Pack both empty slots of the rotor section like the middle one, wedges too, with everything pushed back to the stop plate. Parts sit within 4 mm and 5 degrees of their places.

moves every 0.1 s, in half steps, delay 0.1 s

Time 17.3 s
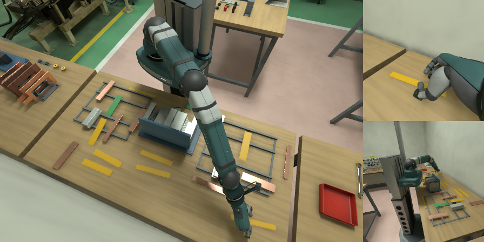C561 R572707246557581488476502403017t517524606i517570608m506544575e515617349

R500536500
R498518501
hold
hold
hold
R501504502499500498500
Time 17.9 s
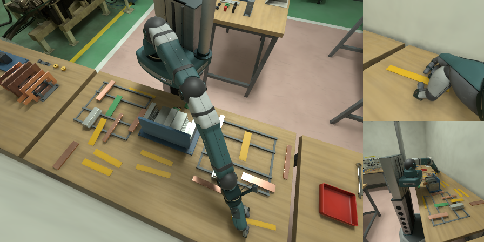C561 R572713245557581487476501403017t517524606i517569607m506544575e515626349

R501504502497500497500i499501501
hold
Rt499500501
R500504500500500500500
Ri499501501
Rt500505501i500496501
Rt500505500
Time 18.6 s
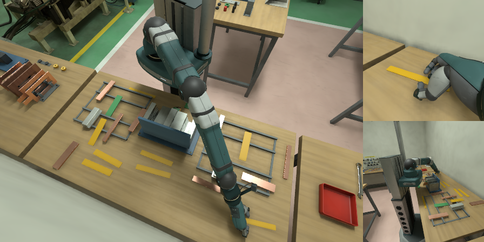C561 R572713245558580485476500403017t517525606i517569608m506544575e515625349

Ri501495500
Ri501495500
Ri501495500
Rt499501500i500495500
R501504502t499502500i500495500
